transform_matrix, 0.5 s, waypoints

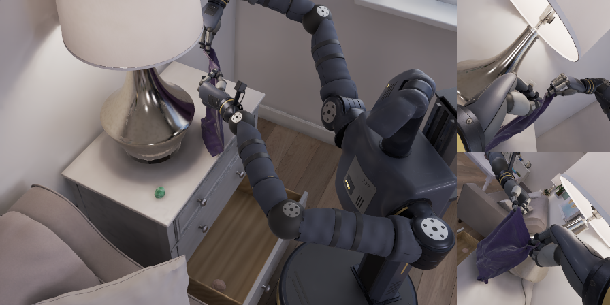R 397 -571 1074, 26 12 -96, 62 74 26, 0, tips 19 50 120, 28 57 126, 5 40 120, -10 42 56, -22 42 51. L 402 -434 1077, -41 -90 -12, -90 42 -8, 0, tips 14 -39 125, 24 -48 125, 6 -48 126, -10 -43 56, -22 -41 51. Camera 692 661 2007, -19 -63 -75, -96 28 1
right matrix: -0.743 0.618 0.257 0.397 0.659 0.742 0.123 -0.571 -0.115 0.261 -0.959 1.074; gripper: 0.000; thumb: 0.019 0.050 0.120; index: 0.028 0.057 0.126; middle: 0.005 0.040 0.120; ring: -0.010 0.042 0.056; little: -0.022 0.042 0.051
left matrix: -0.122 -0.904 -0.409 0.402 -0.074 0.419 -0.905 -0.434 0.990 -0.080 -0.118 1.077; gripper: 0.000; thumb: 0.014 -0.039 0.125; index: 0.024 -0.048 0.125; middle: 0.006 -0.048 0.126; ring: -0.010 -0.043 0.056; little: -0.022 -0.041 0.051

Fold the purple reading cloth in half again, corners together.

right matrix: -0.771 0.603 0.205 0.367 0.620 0.784 0.025 -0.571 -0.145 0.147 -0.978 1.049; thumb: 0.020 0.071 0.109; index: 0.020 0.036 0.117; middle: 0.004 0.036 0.116; little: -0.021 0.042 0.051
left matrix: -0.129 -0.899 -0.418 0.369 -0.090 0.431 -0.898 -0.435 0.988 -0.079 -0.136 1.052; thumb: 0.019 -0.074 0.106; index: 0.018 -0.031 0.117; middle: 0.004 -0.031 0.114; little: -0.021 -0.041 0.052
